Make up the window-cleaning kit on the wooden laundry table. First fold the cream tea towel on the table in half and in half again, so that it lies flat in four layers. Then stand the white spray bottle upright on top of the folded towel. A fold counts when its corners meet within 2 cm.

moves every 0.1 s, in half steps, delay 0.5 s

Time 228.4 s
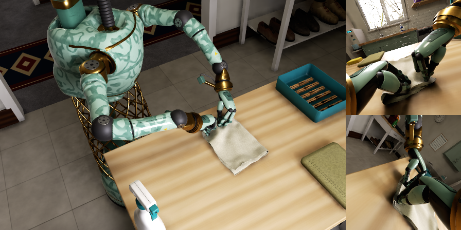C547 R515705416513599508585485551000t511537605i516542605m505538553e438656386 L527704425467584458438514577000t512465604i520461605m505460605e497642496

L516498518
L516500518
L516500518
L516500518
L514500516
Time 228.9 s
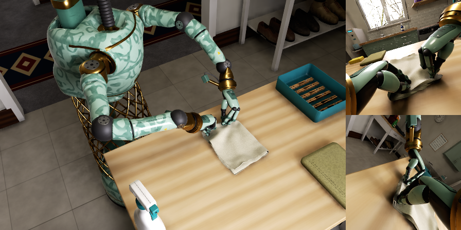C547 R515705416513599508585485551000t511537605i516542605m505538553e438656386 L531704427467584458438514577000t513464604i520460605m505460605e498644497

L513500515
L509502513
L503502510
L499502508
L495502506
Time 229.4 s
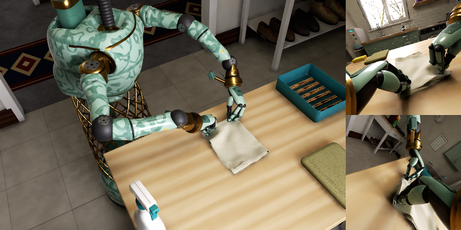C547 R515705416513599508585485551000t511537605i516542605m505538553e438656386 L537704431467584458438514577000t513464604i520460605m505460605e499648498

hold
L496498504
L495484506
L495466510498500500500
L488458517492498495500
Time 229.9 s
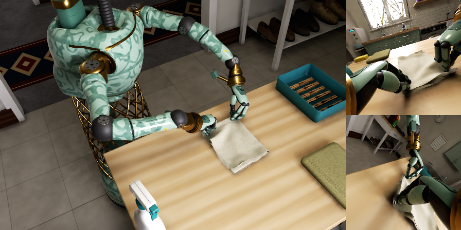C547 R515705416513599508585485551000t510537605i516542605m505538553e438656386 L539704432467584458438514577000t513464604i520460605m506460605e500650499

L482458522487496489500e510440541
L475466526484496484500e518454564
L471478527482496482500
L471486525482496482500t501494498i499502500m499502499
L474486521484498484500t500498499i499500500m500500499e523528575
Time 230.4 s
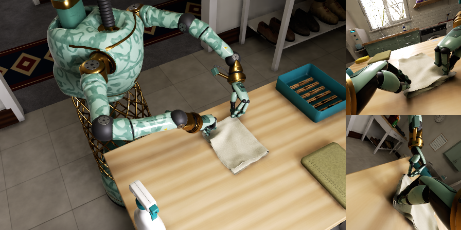C547 R515705416513599508585485551000t511537605i516542605m505538553e438656386 L538699433468584456438517577000t513464604i520460605m506460605e500643501

L478488518489498487500t500499499i499500500m500499500
L483496508495500491500
L490500503t501497499m499501500
hold
hold
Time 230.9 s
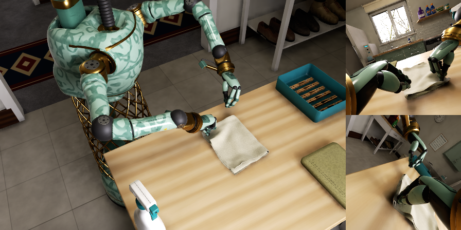C547 R515705416513599508585485551000t510537605i516542605m505538553e438656386 L533692439483579441439538569000t513465604i520459605m505459605e506639523

Lm500501499
L494500501
L492500501m501502499
Lt501496499i500502499
L492500503
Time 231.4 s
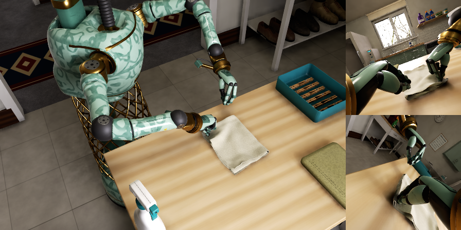C547 R515705416513599508585485551000t510537605i516542605m505538553e438656386 L532691440486578440440542568000t513465604i520459605m504459605e506639525

Lm500501499
Li500499500
L496500502t501496498i500499500
R498494502
R498476502
R500458498498502500500
